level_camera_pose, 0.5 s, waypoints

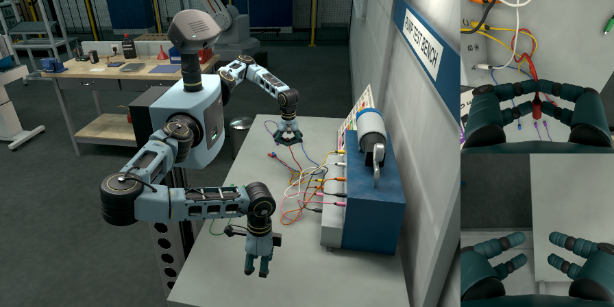R 34 732 662, 0 100 0, 27 0 96, 29, tips 19 -22 109, 19 23 109, -19 23 109, -19 -23 109. L 202 761 1358, 0 100 -2, -100 0 10, 0, tips 19 5 107, 19 -5 107, -19 -12 108, -19 11 107. Base. Camera 917, -3 50 87, 100 6 0
R508683415500600500527500596029t500500500i500500500m500500500r500500500 L550690590500600498400500510000t500500500i500500500m500500500r500500500 B500500500

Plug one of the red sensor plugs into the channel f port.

R508683415499600501527500596029t500500499 L544689562499600499433500575000t500488490i500517484m500519483r500481484
